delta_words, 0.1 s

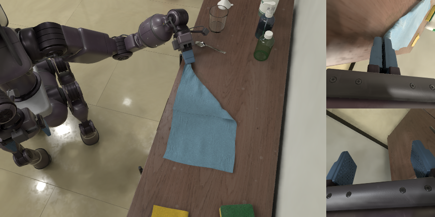R -437 736 358, 0 100 0, 89 0 46, 94. L 65 862 747, 26 61 -75, 12 -79 -60, 3. Camera 1691, -4 85 52, 100 5 0

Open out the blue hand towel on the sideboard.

R right 0 L up 1 tipaway 0 open 35
